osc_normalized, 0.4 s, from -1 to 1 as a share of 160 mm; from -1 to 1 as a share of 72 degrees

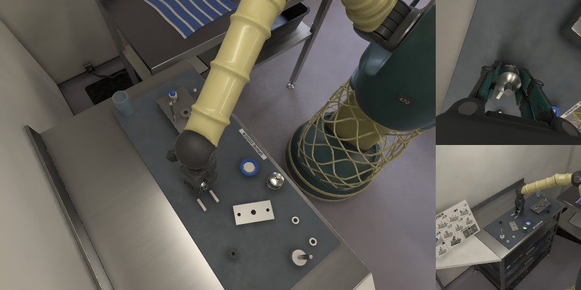R 853 -335 44, 0 0 -100, -100 0 0, 38. Camera 995 -165 755, -34 -26 -90, -64 76 2

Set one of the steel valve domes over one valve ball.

[0.005, 0.003, 0.055, 0.000, 0.000, 0.000, 0.50]
